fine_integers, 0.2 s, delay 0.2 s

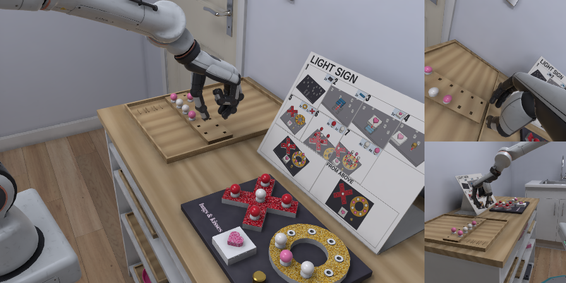R 645 20 107, -1 -1 -100, 97 -24 -1, 31, tips 21 40 177, 34 92 178, 9 93 178, -14 57 93, -30 55 85. Base. Camera 51 -742 639, 51 67 -54, 79 -61 0
64457,2039,10695,24680,19368,-220,3090,2132,4021,17651,3357,9218,17776,912,9263,17778,-1410,5703,9341,-3016,5534,8451,0,0,0

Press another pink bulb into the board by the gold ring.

67659,10735,10338,24236,19969,19,3078,2144,4054,17654,3355,9224,17774,910,9270,17774,-1417,5756,9296,-3023,5586,8398,3,-6,0
